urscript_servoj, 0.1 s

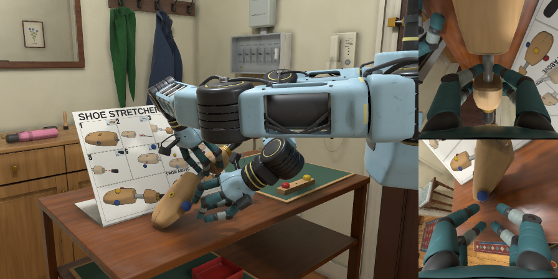R joints 88 -2 -113 105 -145 90 74, 441 73 60, 78 -1 -62, -45 -70 -56, 27, tips 19 -22 130, 19 22 131, -19 12 131, -19 -11 131. L joints 84 8 -85 57 -67 85 18, 484 -51 124, -31 -40 -87, 85 -52 -6, 11, tips 19 13 130, 19 -14 131, -19 -32 131, -19 31 131. Torso joints 722. Base. Camera 146 790 387, 36 -91 -21, -93 -37 0
servoj([1.5384, -0.0305, -1.9785, 1.8252, -2.5380, 1.5638, 1.2881]) # right
rq_move(193) # right
set_thumb([0.019, -0.022, 0.130]) # right
set_index([0.019, 0.022, 0.131]) # right
set_middle([-0.019, 0.012, 0.131]) # right
set_ring([-0.019, -0.011, 0.131]) # right
servoj([1.4746, 0.1348, -1.4794, 0.9920, -1.1701, 1.4909, 0.3108]) # left
rq_move(230) # left
set_thumb([0.019, 0.013, 0.130]) # left
set_index([0.019, -0.014, 0.131]) # left
set_middle([-0.019, -0.032, 0.131]) # left
set_ring([-0.019, 0.031, 0.131]) # left
set_torso([0.722])
set_base([0.000, 0.000, 0.0000])

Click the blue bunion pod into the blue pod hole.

servoj([1.5429, 0.3727, -1.8894, 2.1650, -2.5163, 1.3463, 1.4272]) # right
rq_move(166) # right
set_thumb([0.019, -0.027, 0.131]) # right
set_index([0.019, 0.028, 0.132]) # right
set_middle([-0.019, 0.028, 0.131]) # right
set_ring([-0.019, -0.027, 0.131]) # right
servoj([1.4763, 0.1350, -1.4772, 0.9902, -1.1678, 1.4942, 0.3092]) # left
rq_move(255) # left
set_thumb([0.019, -0.004, 0.122]) # left
set_index([0.019, 0.013, 0.115]) # left
set_middle([-0.020, 0.000, 0.120]) # left
set_ring([-0.019, -0.002, 0.118]) # left
set_base([0.000, 0.000, 0.0002])
